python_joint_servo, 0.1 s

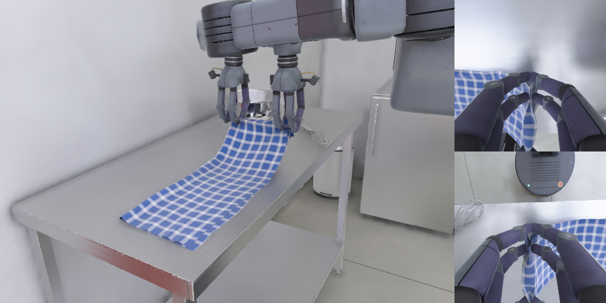R joints 79 62 -89 120 -97 86 148, 439 -154 121, -5 0 -100, 1 100 0, 0, tips 22 -3 176, 22 8 178, -22 9 175, -22 -12 175. L joints 83 1 -91 56 -98 84 -35, 646 -160 118, 5 0 -100, 0 -100 0, 0, tips 22 5 176, 22 -7 177, -22 -9 174, -22 12 174. Torso joints 755. Camera 16 858 453, 51 -78 -35, -85 -53 -4
right.servo_j([1.377, 1.085, -1.560, 2.091, -1.689, 1.505, 2.587])
right.gripper.move(0.000)
right.move_thumb(0.022, -0.003, 0.176)
right.move_index(0.022, 0.008, 0.178)
right.move_middle(-0.022, 0.009, 0.175)
right.move_ring(-0.022, -0.012, 0.175)
left.servo_j([1.451, 0.015, -1.581, 0.971, -1.706, 1.462, -0.607])
left.gripper.move(0.000)
left.move_thumb(0.022, 0.005, 0.176)
left.move_index(0.022, -0.007, 0.177)
left.move_middle(-0.022, -0.009, 0.174)
left.move_ring(-0.022, 0.012, 0.174)
torso.move(0.755)

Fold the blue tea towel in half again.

right.servo_j([1.446, 1.065, -1.537, 2.100, -1.618, 1.565, 2.610])
right.move_thumb(0.022, 0.027, 0.157)
right.move_index(0.022, -0.037, 0.146)
right.move_middle(-0.022, -0.031, 0.149)
right.move_ring(-0.022, 0.027, 0.151)
left.servo_j([1.501, 0.047, -1.554, 1.014, -1.678, 1.517, -0.603])
left.move_thumb(0.022, -0.026, 0.157)
left.move_index(0.022, 0.039, 0.146)
left.move_middle(-0.022, 0.028, 0.151)
left.move_ring(-0.022, -0.026, 0.151)
